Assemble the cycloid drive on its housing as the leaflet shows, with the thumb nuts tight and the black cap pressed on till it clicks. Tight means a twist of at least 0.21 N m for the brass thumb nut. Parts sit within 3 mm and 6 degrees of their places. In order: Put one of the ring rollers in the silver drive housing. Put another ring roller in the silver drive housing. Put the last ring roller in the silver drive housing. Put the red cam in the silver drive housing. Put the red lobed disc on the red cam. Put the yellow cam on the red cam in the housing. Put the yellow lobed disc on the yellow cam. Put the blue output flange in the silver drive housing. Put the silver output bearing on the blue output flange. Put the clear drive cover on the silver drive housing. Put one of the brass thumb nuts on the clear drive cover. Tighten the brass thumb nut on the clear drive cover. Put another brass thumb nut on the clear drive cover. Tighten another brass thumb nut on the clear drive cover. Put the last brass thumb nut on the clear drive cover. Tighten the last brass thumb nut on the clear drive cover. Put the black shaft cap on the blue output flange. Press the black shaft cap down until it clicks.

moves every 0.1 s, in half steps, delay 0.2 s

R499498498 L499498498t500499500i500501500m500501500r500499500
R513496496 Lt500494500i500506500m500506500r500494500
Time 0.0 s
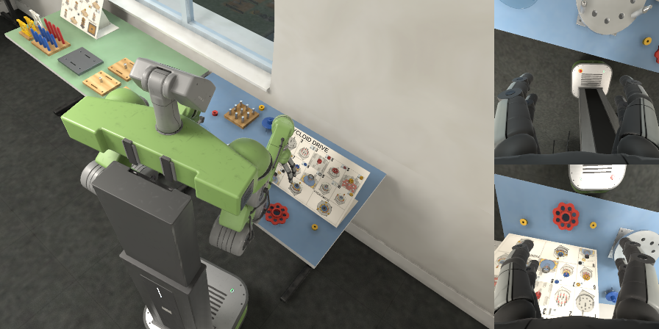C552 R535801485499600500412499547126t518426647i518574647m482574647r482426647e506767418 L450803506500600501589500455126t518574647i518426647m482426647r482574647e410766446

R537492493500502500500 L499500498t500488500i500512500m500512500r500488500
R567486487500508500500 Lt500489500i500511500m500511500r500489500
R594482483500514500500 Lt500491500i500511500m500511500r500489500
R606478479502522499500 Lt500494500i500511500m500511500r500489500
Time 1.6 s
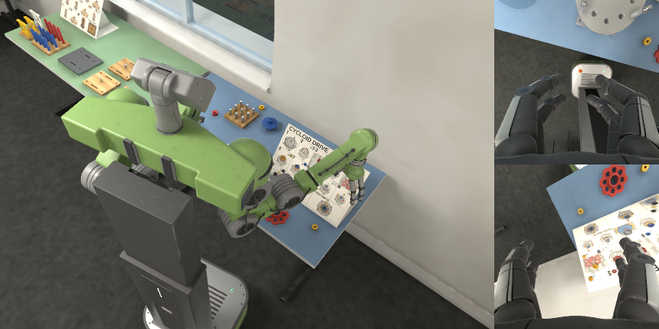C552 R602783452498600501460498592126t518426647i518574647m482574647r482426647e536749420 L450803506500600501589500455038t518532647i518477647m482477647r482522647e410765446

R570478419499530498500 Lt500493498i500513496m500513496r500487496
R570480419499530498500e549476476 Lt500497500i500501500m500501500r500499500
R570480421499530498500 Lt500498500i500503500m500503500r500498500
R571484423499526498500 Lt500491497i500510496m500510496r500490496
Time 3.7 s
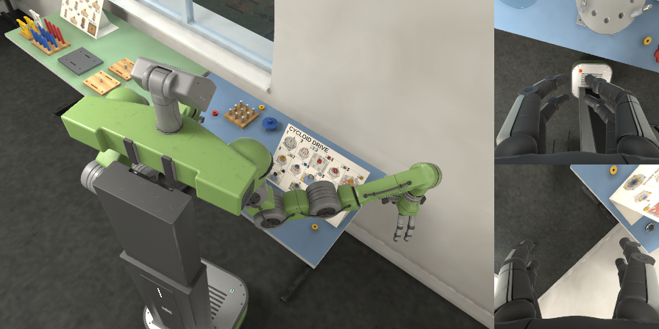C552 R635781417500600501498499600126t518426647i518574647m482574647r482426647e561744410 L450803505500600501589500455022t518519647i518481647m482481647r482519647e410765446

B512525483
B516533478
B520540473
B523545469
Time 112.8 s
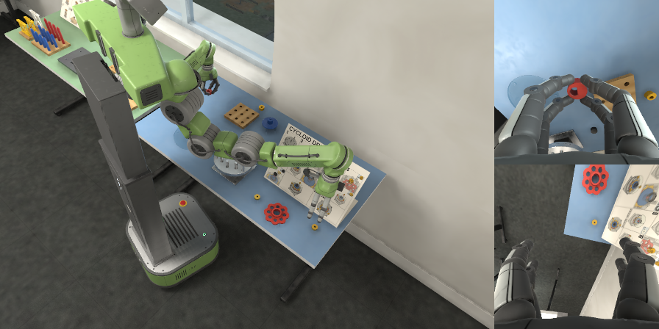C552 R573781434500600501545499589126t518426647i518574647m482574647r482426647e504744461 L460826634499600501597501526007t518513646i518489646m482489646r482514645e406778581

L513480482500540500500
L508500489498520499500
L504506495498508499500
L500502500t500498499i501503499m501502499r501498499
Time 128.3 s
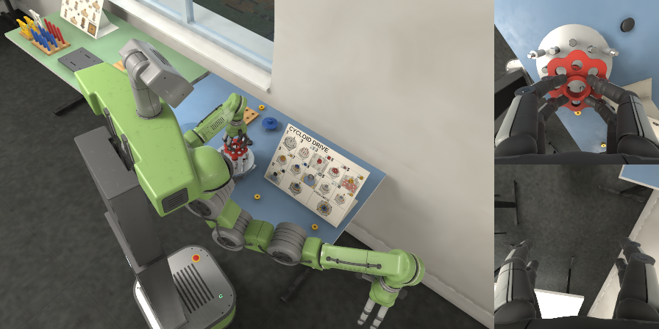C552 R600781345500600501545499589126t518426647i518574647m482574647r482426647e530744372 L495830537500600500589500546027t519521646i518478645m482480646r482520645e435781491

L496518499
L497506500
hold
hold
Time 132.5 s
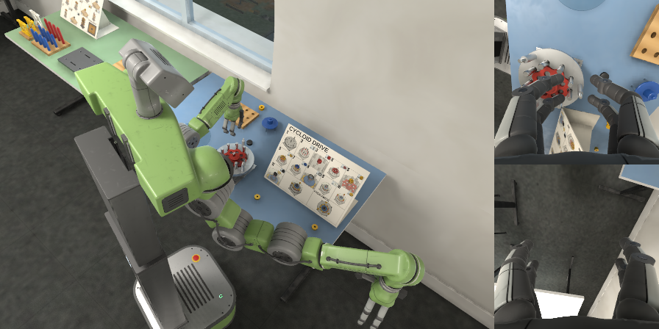C552 R600781345500600501545499589126t518426647i518574647m482574647r482426647e530744372 L492824560499600499542501591039t518528647i518473647m482473647r482527647e442779504

hold
hold
hold
B502501500
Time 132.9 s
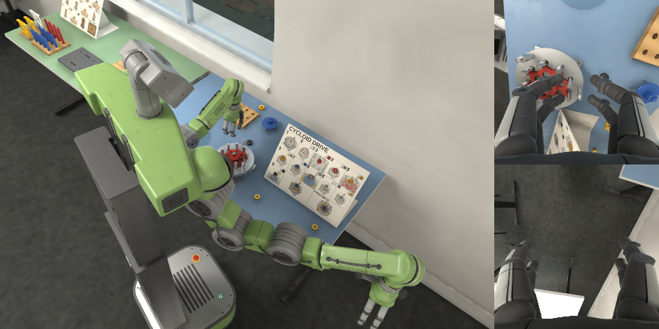C552 R600781344500600501545499589126t518426647i518574647m482574647r482426647e530744372 L492824560500600500542500591039t518528647i518473647m482473647r482527647e441779504

B508503500
L499500502 B516505499
B525508499
L504504505499500502500 B533511499
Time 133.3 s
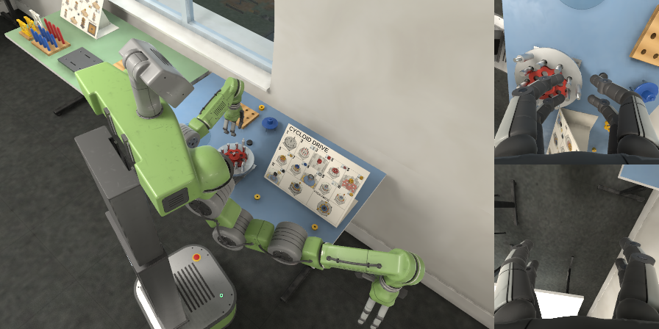C552 R601781346501600501545498589126t518426647i518574647m482574647r482426647e533744375 L494823562500600500542500591039t518528647i518473647m482473647r482527647e444779507

B540514499
L501504506 B546516498
B551518498
B554518498
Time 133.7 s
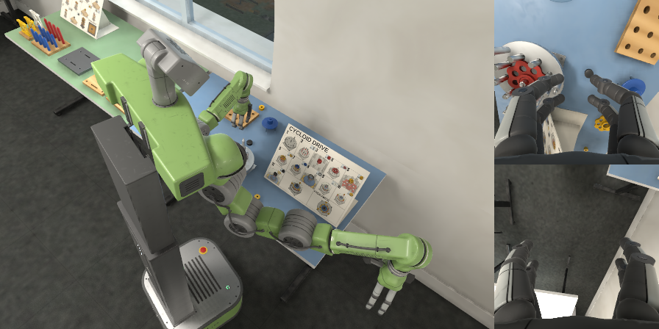C552 R612781360500600501545499589126t518426647i518574647m482574647r482426647e542744388 L505824577499600500542500591039t518528647i518473647m482473647r482527647e455779521

B555519498
B555519498
B554519498
B552518498
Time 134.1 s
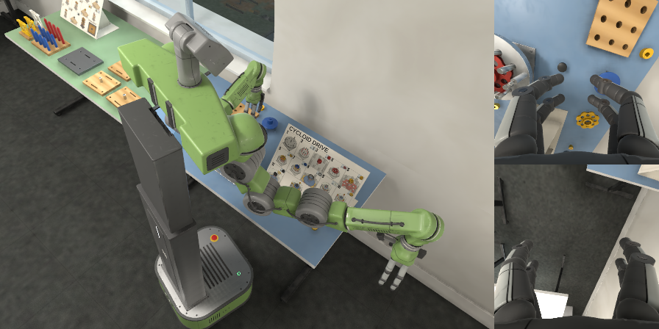C552 R626781379500600501546499589126t518426647i518574647m482574647r482426647e557744407 L521824596499600500543500590039t518528647i518473647m482473647r482527647e470779540

B548516498
B542514499
B536512499
B529510499
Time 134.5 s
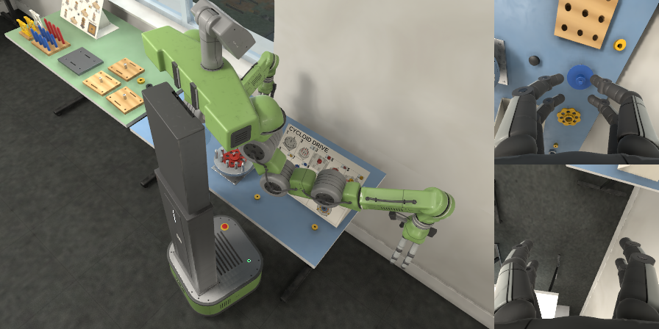C552 R640781397500600501546499589126t518426647i518574647m482574647r482426647e570744424 L536825615499600500543501590039t518528647i518473647m482473647r482527647e483779557

B521507499
B512504499
hold
hold
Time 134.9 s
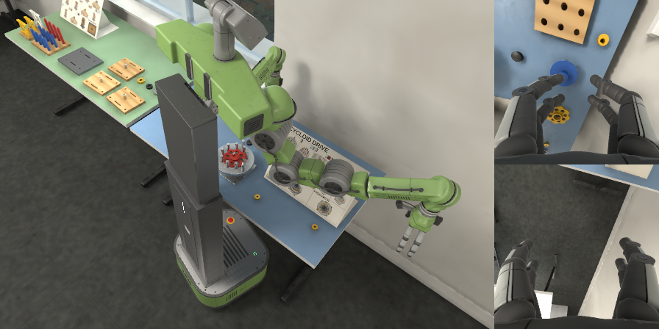C552 R645781403500600501546499589126t518426647i518574647m482574647r482426647e576744431 L542825621499600500543501590039t518528647i518473647m482473647r482527647e489779565

hold
hold
hold
hold
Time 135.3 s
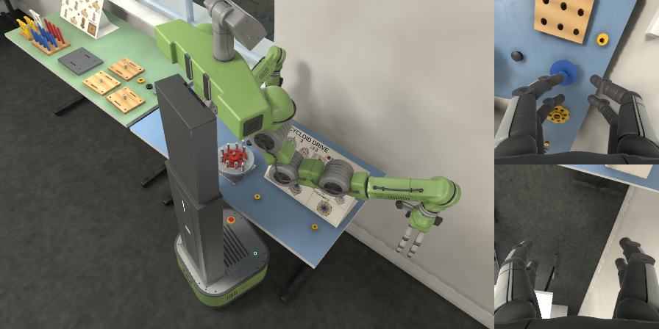C552 R644781402500600501546499589126t518426647i518574647m482574647r482426647e576744431 L541824620499600500543500590039t518528647i518473647m482473647r482527647e490779565

hold
hold
hold
hold
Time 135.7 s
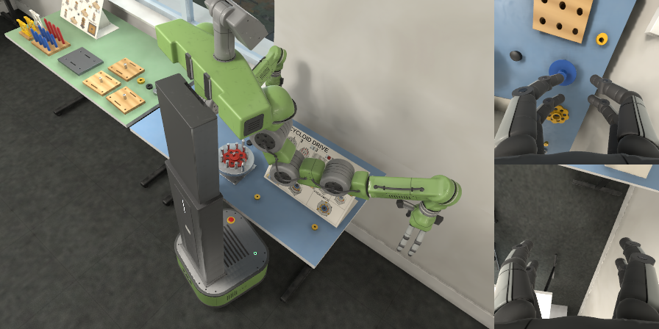C552 R645781403500600501546499589126t518426647i518574647m482574647r482426647e576744431 L542824621499600500543501590039t518528647i518473647m482473647r482527647e490779565

L492514514500494500500t500497500i500502500m500502500r500498500
L487528532500486500500t500498499
L483536544500476500500t500492498i500512497m500511497r500489497
L483536549501468498500t500497500i500503500m500502500r500498500
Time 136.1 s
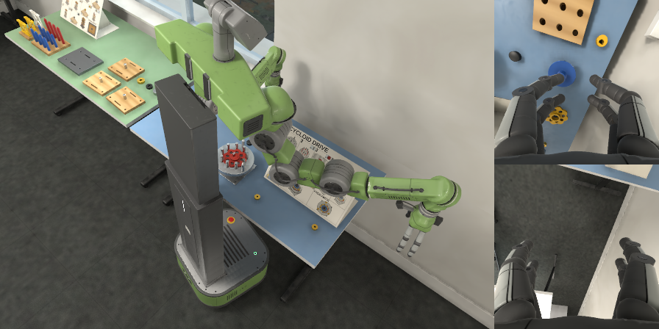C552 R645781402500600501546499589126t518426647i518574647m482574647r482426647e576744431 L540827623499600500539501592035t518526647i518474647m482474647r482526647e490780567

L480540549501464498500t500496500i500506499m500506499r500495499
L477538547501464498500t500490497i500514496m500514496r500486496
L477536547502464501500t500500501i500498501m500499501r500501501
L478536548503464500500t500504501
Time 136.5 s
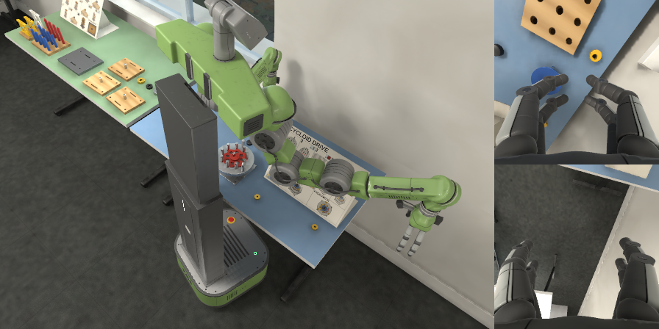C552 R645781403500600501546499589126t518426647i518574647m482574647r482426647e576744431 L537836634499600499515501599019t518518645i518484645m482483645r482517645e490781572

L482540543501464498500t500506502
L482546536501464498500
L485558524501472498500i500499500
L490568515503480500500
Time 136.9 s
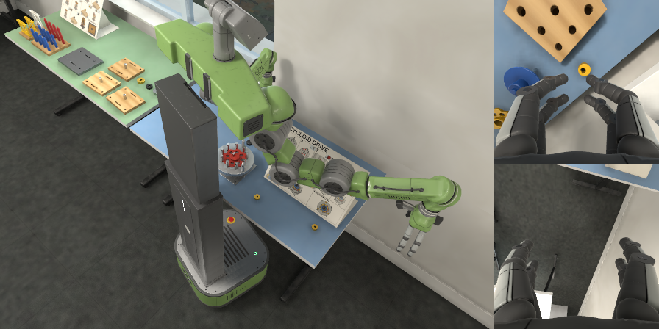C552 R645781402500600501546499589126t518426647i518574647m482574647r482426647e576744431 L533844644499600499489501599028t518522647i518478647m482479647r482521647e491781578

L494558505503490500500
L497540500
L498520499
hold
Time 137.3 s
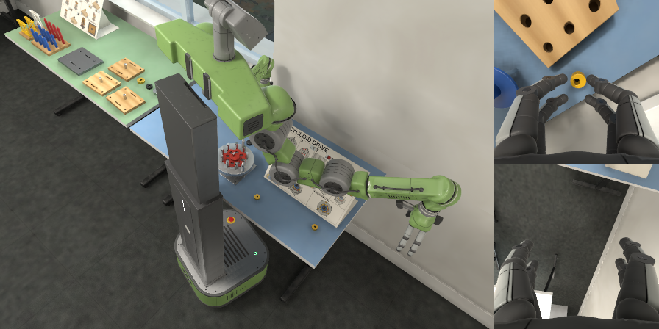C552 R645781403500600501546499589126t518426647i518574647m482574647r482426647e576744431 L532856646499600500480500598028t518522647i518478647m482478647r482522647e491782580

L497500498500500500500
hold
L498502499
L499510502
L499522504
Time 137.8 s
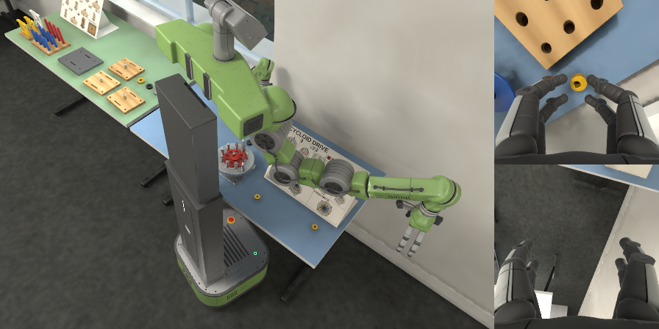C552 R645781402500600501546499589126t518426647i518574647m482574647r482426647e576744431 L532857646499600500479500598028t518522647i518478647m482478647r482522647e491782580

L498528506
L498526503
L497520500
L497512500
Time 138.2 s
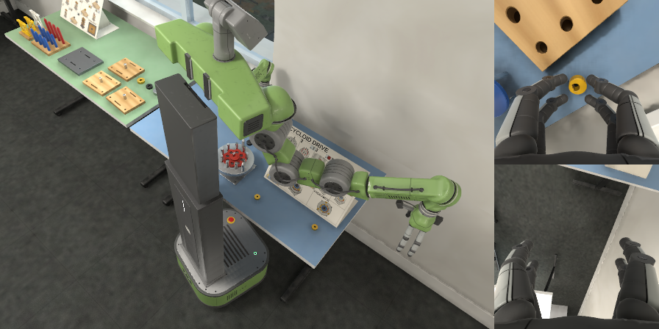C552 R645781402500600501546499589126t518426647i518574647m482574647r482426647e576744431 L532862646499600499480500598028t518522647i518478647m482478647r482522647e492781581

hold
L498500499
hold
hold
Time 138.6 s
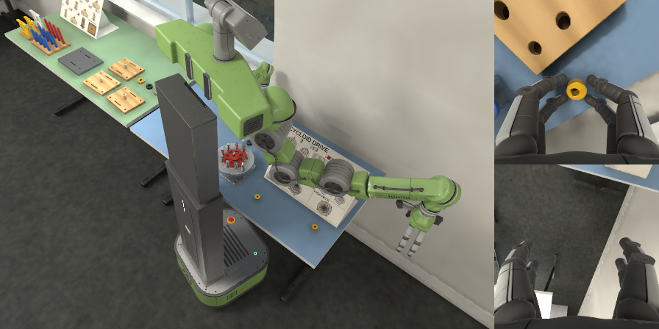C552 R645781402500600501546499589126t518426647i518574647m482574647r482426647e576744431 L532865647499600500479500598028t518522647i518478647m482478647r482522647e492781582

Lt500497500i500503500m500503500r500497500
Lt500494500i500505500m500506500r500495500
Li500505500r500495500
Lt500494500i500505500m500506500r500495500
Lt500497499i500504499m500504499r500496499
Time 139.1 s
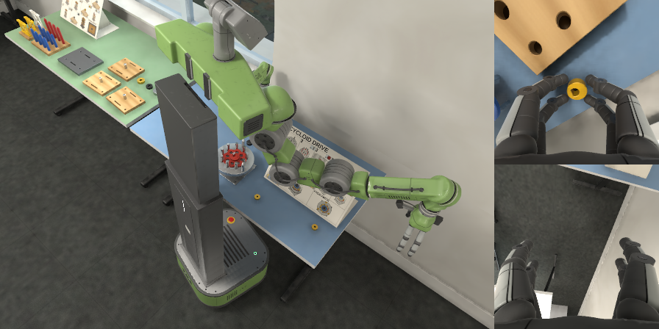C552 R645781402500600501546499589126t518426647i518574647m482574647r482426647e576744431 L532865647499600500480500598020t518518647i518481647m482482647r482519647e492781582

Lt500492497i500512496m500512496r500488496
Lt500499499i500502499m500502499r500498499
Lt500496499i500504499m500506498r500496499
Lt500493498i500508497m500508497r500493497
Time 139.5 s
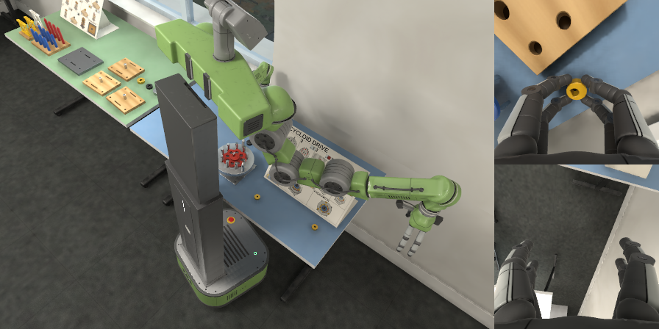C552 R645781402500600501546499589126t518426647i518574647m482574647r482426647e576744431 L532865646499600500480500598009t518513646i518488645m482488646r482512645e492781582

Lt500495498i500506498m500506498r500495498
Lt500497499
Lt500498499i500503499m500503499r500497499
Lr500498499
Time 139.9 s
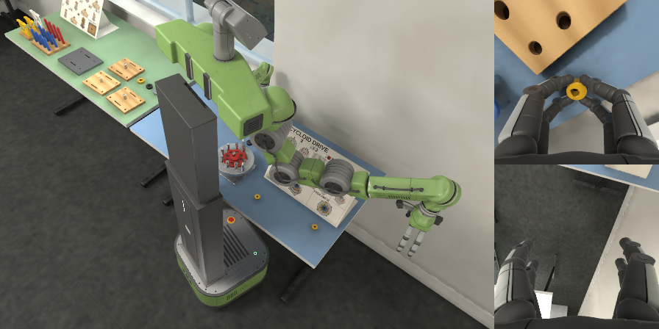C552 R645781402500600501546499589126t518426647i518574647m482574647r482426647e576744431 L532865646499600500480500598007t519512646i518488645m482489646r482512645e492781582

L497498500t500498500i500502500m500502500r500499500
L497490500
L497478498i500502499m500502499
L501460488
L504446473500498500500t499499499i500502499m500501499
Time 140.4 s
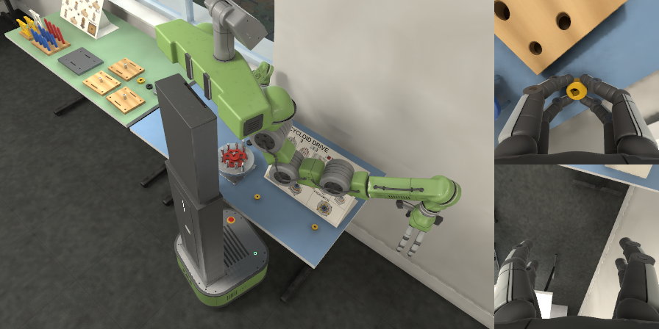C552 R645781403500600501546499589126t518426647i518574647m482574647r482426647e576744431 L532862647499600500480500598009t519512646i518487646m482488646r482513646e491782581

L509436450500494500500i500501500m501500500r500499500
L512434428500492500500t499500499i501500500r501500500
L517436414497490500500
L519440408497490500500t500498499i500502499m500502499r500498499
